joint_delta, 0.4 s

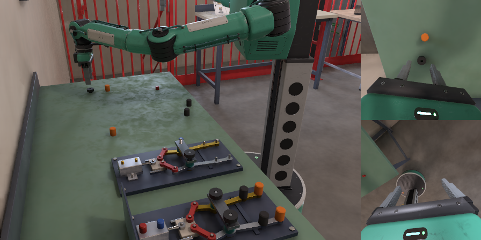R joints 94 64 -67 120 -74 112 -116, 456 -324 1143, -1 0 -100, -9 -100 0, 110. L joints 78 8 -70 45 68 -94 37, 780 94 917, -1 0 -100, -6 100 0, 52. Torso joints 628. Base. Camera 472 1393 1397, -5 -88 -47, -100 6 0

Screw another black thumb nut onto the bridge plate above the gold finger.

R500500500500500500499500 L488499498500489518512500 B500500500
